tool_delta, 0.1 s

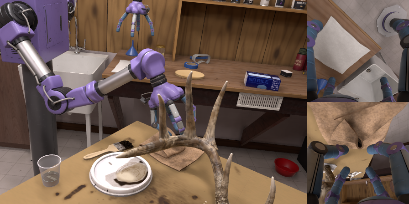R 141 483 863, 48 84 -27, 88 -43 22, 66, tips 0 -43 179, 43 0 179, 0 42 179, -43 0 179. L -87 286 1712, 0 100 0, -10 0 -100, 195, tips 0 110 179, 110 0 179, 0 -110 179, -110 0 179. Camera 583, 4 41 91, 100 -9 0

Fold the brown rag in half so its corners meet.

R505481469505507490501t500500500i501500501m500501501r499500500 L500500500500500500500
